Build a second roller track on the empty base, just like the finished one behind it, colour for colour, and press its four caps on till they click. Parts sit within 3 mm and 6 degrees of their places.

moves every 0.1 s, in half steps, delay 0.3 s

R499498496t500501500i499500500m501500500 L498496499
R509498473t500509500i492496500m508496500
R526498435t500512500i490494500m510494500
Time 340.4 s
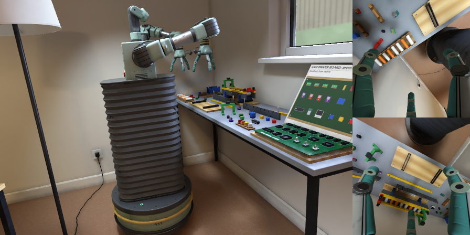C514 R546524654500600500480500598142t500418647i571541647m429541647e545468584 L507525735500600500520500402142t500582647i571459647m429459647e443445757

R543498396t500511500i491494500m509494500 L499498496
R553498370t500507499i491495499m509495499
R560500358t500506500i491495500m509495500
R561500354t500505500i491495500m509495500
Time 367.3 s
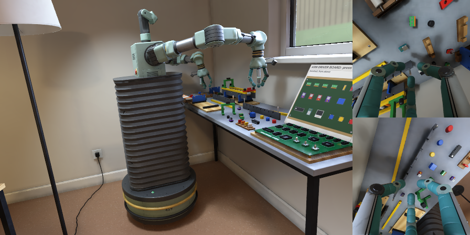C514 R610548588500600500404500473030t500477646i520511646m480511646e546480557 L557563745521597511471495596031t500524646i520488646m480488646e494506787

L557498638498500499500
L557498638498500499500
L557500638498500499500
L556504634497502497500
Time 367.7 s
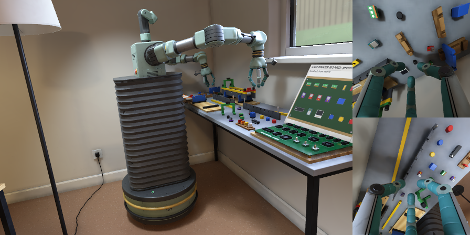C514 R610548588500600500404500473030t500477646i520511646m480511646e546480557 L566563766522597509472497596031t500524646i520488646m480488646e489505790

L547516614
L535526586
L518526553
hold
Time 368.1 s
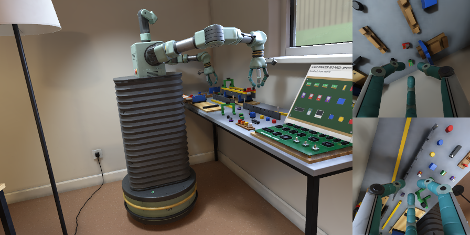C514 R610548588500600500404500473030t500477646i520511646m480511646e546480557 L575563786522597508473499596031t500524646i520488646m480488646e491504789

hold
hold
hold
hold
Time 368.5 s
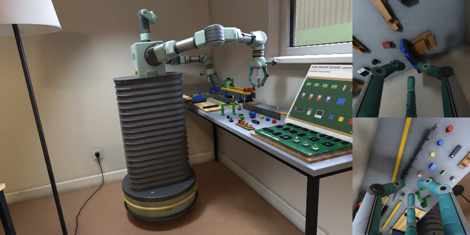C514 R610548588500600500404500473030t500477646i520511646m480511646e546480557 L580567797523597507473500596031t500524646i520488646m480488646e495506786

hold
L499498498
hold
L499496496
hold
L498496499
hold
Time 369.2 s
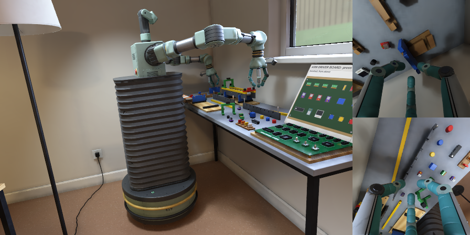C514 R610548588500600500404500473030t500477646i520511646m480511646e546480557 L580567798523597507473499596031t500524646i520488646m480488646e495506786

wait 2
L496510499t500502500i502499500m499499500
L496526499
L494548500
L496560501500498500500
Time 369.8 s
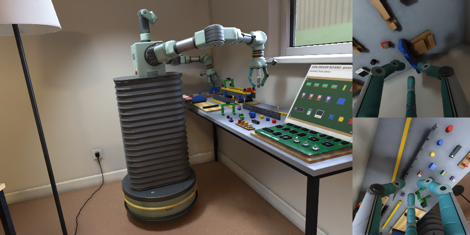C514 R610548588500600500404500473030t500477646i520511646m480511646e546480557 L580567797523597507473499596031t500524646i520488646m480488646e496506786

L496550501
hold
hold
hold
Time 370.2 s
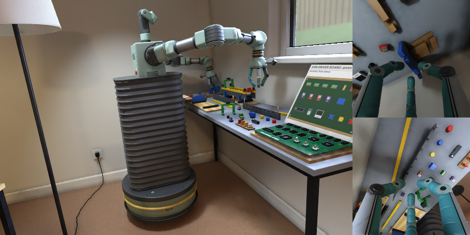C514 R610548588500600500404500473030t500477646i520511646m480511646e546480557 L580573798523597507473499596034t500525646i522487646m479487646e496509785

hold
L498498499
Lt500497500i497502500m503502500
Lt500489500i490506500m509506500
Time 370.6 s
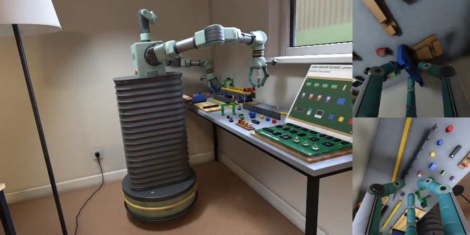C514 R610548588500600500404500473030t500477646i520511646m480511646e546480557 L580577798523597507472499596035t500525646i522487646m479487646e496511784

Lt500495500i497502500m502502500
Lt500495498i493504497m507504497
Lt500498500i497502500m503501500
Lt500496499i495503498m505503498
Lt500490496i488507494m512507494
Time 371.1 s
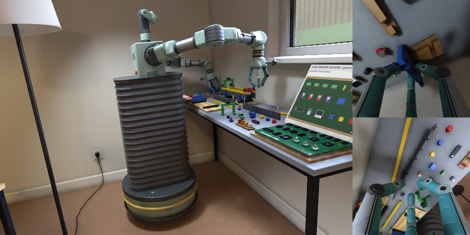C514 R610548588500600500404500473030t500477646i520511646m480511646e546480557 L580577798523597507472499596021t500518646i516490647m484491646e496511784

Lt500483491i480512486m520512486
L498494499t500483491i482511488m518511488
L498480499
L497462497
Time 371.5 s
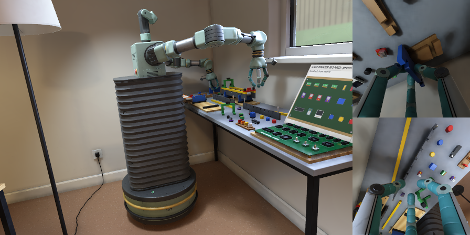C514 R610548588500600500404500473030t500477646i520511646m480511646e546480557 L580577798523597507472499596011t500515645i510493644m490493644e496511784

L495438489501506502500
L491420475503514503500
L487412443506534507500
L480418410509554510500
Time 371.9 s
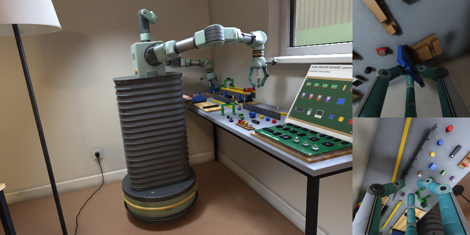C514 R610548588500600500404500473030t500477646i520511646m480511646e546480557 L580576798523597507472499596004t500514645i506494642m494494642e496511785

L474434379510572514500
L470448363510580516500
L468462355510586516500
L469470351508588514500
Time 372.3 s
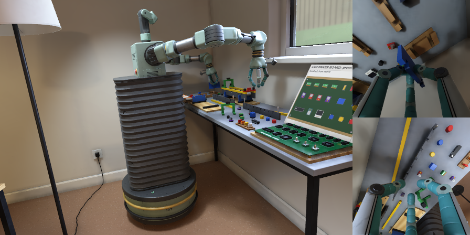C514 R610548588500600500404500473030t500477646i520511646m480511646e546480557 L578564791522597507485496599004t500514645i506494642m494494642e495504787

L468478349508590514500
L468482349506592515500
L466486350506592513500
L466488350504592514500
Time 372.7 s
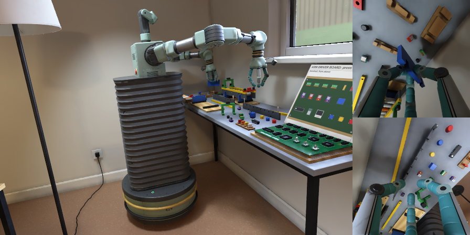C514 R610548588500600500404500473030t500477646i520511646m480511646e546480557 L574557770516599504528491595004t500514645i506494642m494494642e496498786

L466490350501592512500
L466492350501592512500
L466494350499592511500
L468494349499592511500
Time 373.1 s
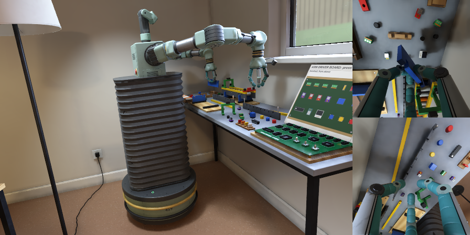C514 R610548588500600500404500473030t500477646i520511646m480511646e546480557 L570555747511599501570492571004t500514645i506494642m494494642e502494781

L466496350496592509500
L466498350496592507500
L466500350494592508500t500485492i488510491m512510491
L468502349491592506500
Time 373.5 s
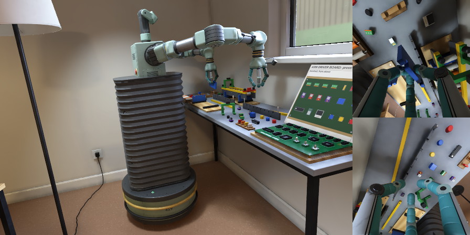C514 R610548588500600500404500473030t500477646i520511646m480511646e546480557 L565555724504600498595496530004t500514645i506494642m494494642e511492773

L468504349491592506500
L467506352489592505500
L467510352489592505500
L467512352486592504500
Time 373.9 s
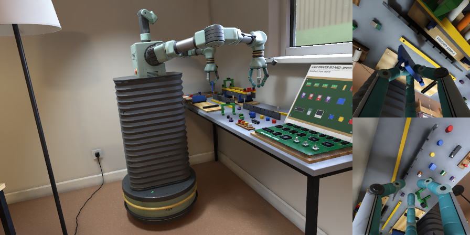C514 R610548588500600500404500473030t500477646i520511646m480511646e546480557 L560555701498600495598501482004t500514645i506494642m495494642e520490761

L467518352486590504500
L467524353484588502500
L468538357484586502500
L471550369484580502500
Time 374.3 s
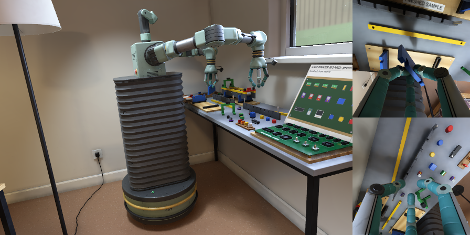C514 R610548588500600500404500473030t500477646i520511646m480511646e546480557 L556557678492599493579502438004t500514645i506494642m495494642e528491745

L477560398486562502500
L483562434490540501500
L489548468
hold
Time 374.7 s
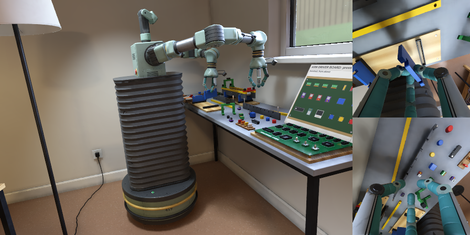C514 R610548588500600500404500473030t500477646i520511646m480511646e546480557 L551562656486599490543497410004t500514645i506494642m495494642e533495727

L497510497498504499500
L498502501499502498500
L498498501
hold
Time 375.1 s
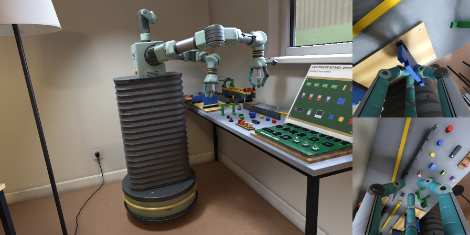C514 R610548588500600500404500473030t500477646i520511646m480511646e546480557 L550570648484598489527493404004t500514645i506494642m495494642e534500719

hold
hold
L497496503
hold
hold
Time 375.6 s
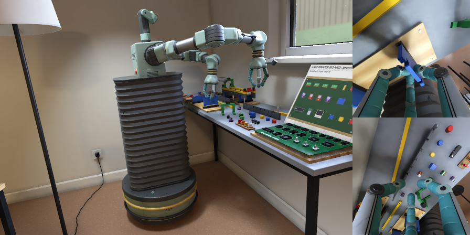C514 R610548588500600500404500473030t500477646i520511646m480511646e546480557 L550571648484598489526493404004t500514645i506494642m495494642e534501719

L497496503
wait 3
L497498503503498497500
L497498503505496495500
L497500503
L496504501503496497500
L496508501
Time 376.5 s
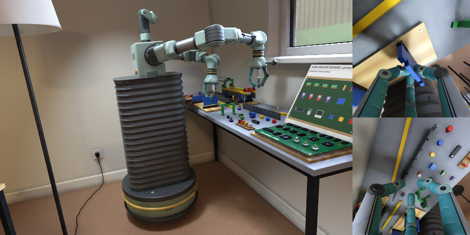C514 R610548588500600500404500473030t500477646i520511646m480511646e546480557 L550571648485598489527493404004t500514645i506494642m495494642e534500719

L496512501
L494510502
L492506500
L492504500
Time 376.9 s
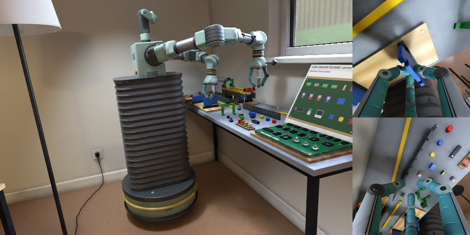C514 R610548588500600500404500473030t500477646i520511646m480511646e546480557 L549572648486599491528495404004t500514645i506494642m495494642e534500719

L494502500
L496506501
L498508501499500502500
L502510501498500507500
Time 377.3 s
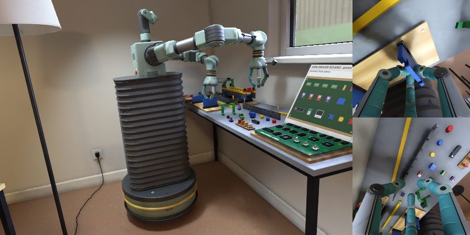C514 R610548588500600500404500473030t500477646i520511646m480511646e546480557 L549573648487599491529495404004t500514645i506494642m495494642e534501719

L505510503497500511500
L503508503497500511500
hold
hold
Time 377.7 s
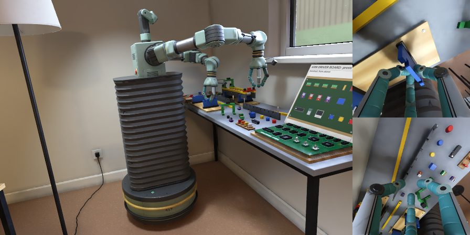C514 R610548588500600500404500473030t500477646i520511646m480511646e546480557 L549575648485598490529495404004t500514645i506494642m495494642e533502718

hold
hold
Lt500489495i491507494m509507494
Lt500496498i497503498m503503498
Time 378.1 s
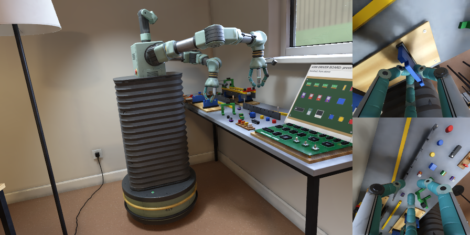C514 R610548588500600500404500473030t500477646i520511646m480511646e546480557 L550575648481597489529495404004t500514645i506494642m495494642e533504718

Lt500501500i501500500m499500500
Lt500502500i502499500m498499500
Lt500503500i503498500m497498500
Lt500503500i503498500m497498500
Lt500506500i508496502m492496502
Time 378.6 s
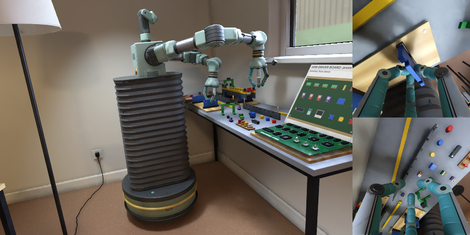C514 R610548588500600500404500473030t500477646i520511646m480511646e546480557 L550576648481597489529495404007t500516645i507494642m493494642e533504718

Lt500505501i509496503m490496503
Li509497503m491497503
Lt500502501
R496502501 L498494501i504499502m497499502
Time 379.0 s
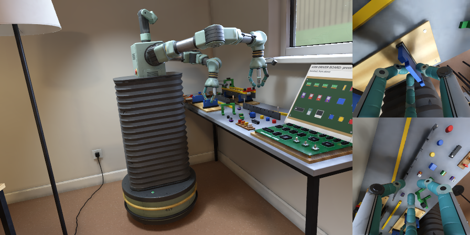C514 R610548588500600500404500473030t500477646i520511646m480511646e546480557 L549576648481597489529495404019t500521646i512491643m488490643e533504718

R499526504 L499478502m498500501
R500558508 L499460504499502498500
R500592508 L511448520497518497500m499500500
R500616506 L527448538496538491500
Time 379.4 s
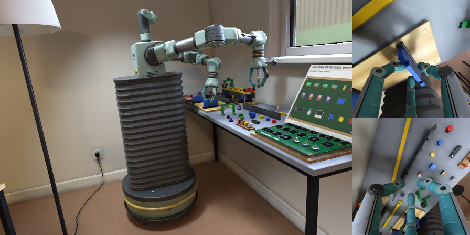C514 R610548588500600500404500473030t500477646i520511646m480511646e546480557 L549576648481597489529495404031t500524647i520488646m480488646e533504718

R497616505 L545458562494560487500
R497604503 L559472582493578481500
R497570503 L566482592493590481500
R497538503 L569490598493596481500
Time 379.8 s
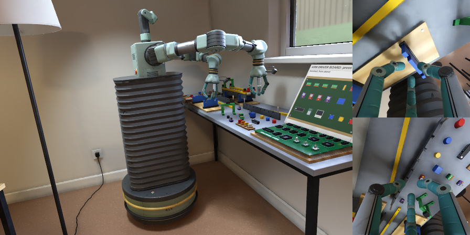C514 R611562589500600500404500473030t500477646i520511646m480511646e548486558 L552569651482598490519493402032t500524647i521488647m479488646e534499720

L567494598495598481500
L569496598497598480500
L569500598497600482500
L570502599500600484500
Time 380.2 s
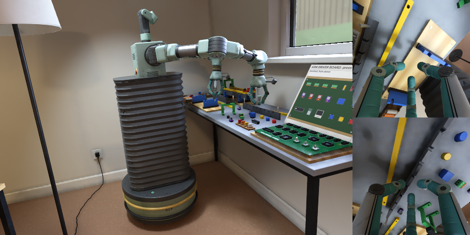C514 R611573589500600500404500473030t500477646i520511646m480511646e549493559 L562566664487599493473490404032t500524647i521488647m479488646e533493726

L570506599502600485500
L567512596502596485500
L557526584503584487500
L545538567503566489500
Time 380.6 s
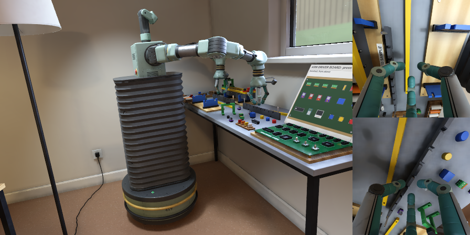C514 R611573589500600500404500473030t500477646i520511646m480511646e549493559 L573567679494600496429493430032t500524647i521488647m479488646e532490732

L528534542502544493500
L514522521
hold
hold
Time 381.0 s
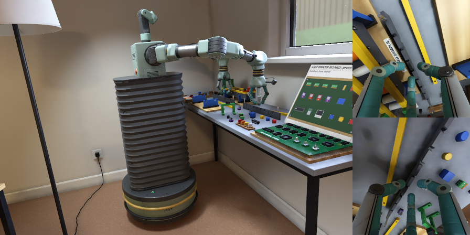C514 R611573589500600500404500473030t500477646i520511646m480511646e549493559 L582571691499600499406499466032t500524647i521488647m479488646e531490736

hold
hold
hold
hold
hold
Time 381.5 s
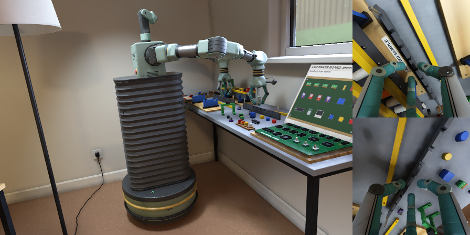C514 R611573589500600500404500473030t500477646i520511646m480511646e549493559 L584573693500600500404500473032t500524647i521488647m479488646e531492736

R497496503
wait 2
L497510503t500499500i499501500m501500500
L497524503
L495546503
L496556501
L494548502
L496528501502500499500
hold
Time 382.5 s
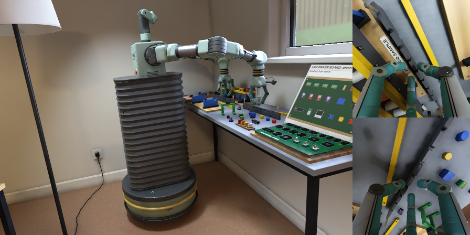C514 R611573590500600500404500473030t500477646i520511646m480511646e549493559 L584576693500600500404500473030t500523647i520489647m480488646e531494735

hold
L496498501500500500500
hold
Lt500496500i496502500m503502500
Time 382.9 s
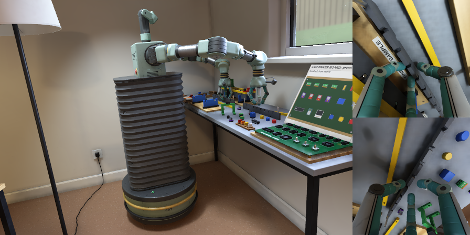C514 R611573590500600500404500473030t500477646i520511646m480511646e549493559 L584582693500600500404500473030t500523647i520489647m480488646e531498734

Lt500489500i490505500m510506500
Lt500497499i495503498m504502499
Lt500489495i485509492m514508493
Lt500496500i497502500m504503500
Lt500492497i492505496m508505496
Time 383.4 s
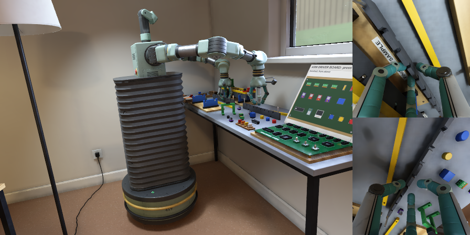C514 R611573590500600500404500473030t500477646i520511646m480511646e549493559 L583583693500600500404500473022t500518647i516491647m483490647e531499734

Lt500484491i484511489m515510490
Lt500478486i477515481m522515482
L499494502t500480488i482514485m517513486
L498482501i483515486m517514487
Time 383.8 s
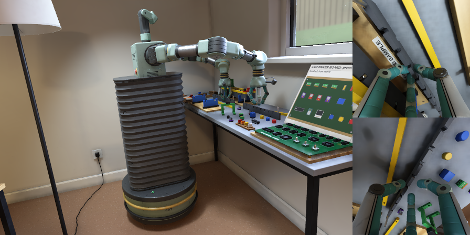C514 R611573590500600500404500473030t500477646i520511646m480511646e549493559 L584582693500600500404500473008t500514646i509493645m491493645e531498734

L496464501m516514487
L493440498i484515486e501470504
L490420494i484515487e501460504
L477400483501500502500t500481489i485515487m515514487
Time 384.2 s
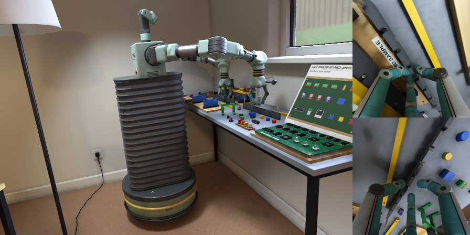C514 R611573590500600500404500473030t500477646i520511646m480511646e549493559 L584582693500600500404500473003t500513645i505494643m494494643e531498734

L463388469499500504500
L440392452500500506500
L423406436498500507500i486516488m514514488
L407432423500500506500
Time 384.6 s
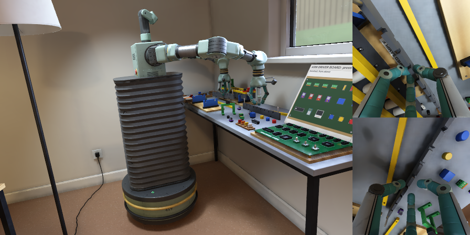C514 R611573590500600500404500473030t500477646i520511646m480511646e549493559 L583573692500600500404500473003t500513645i505494643m494494643e531492736

L399452415498500507500
L396472412500500506500t500481489i488516488m513514489
L398488413498500507500
L415508427i489515489m512513489
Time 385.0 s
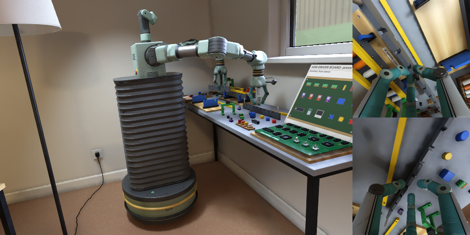C514 R610573589500600500404500473030t500477646i520511646m480511646e549493559 L573558684497600499404497473003t500513645i505495643m494495643e530482736

L437522448499500504500t500482489m511513490
L461522471i490515490
Lm511513491
hold
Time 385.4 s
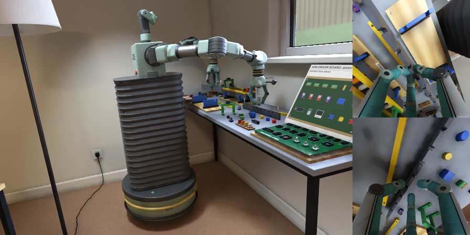C514 R611573589500600500404500473030t500477646i520511646m480511646e549493559 L558555671495600499404494473003t500513646i505495644m494495643e530479732

hold
Lt500482490i484511487m516510487
hold
R496498501 L498502501502500499500
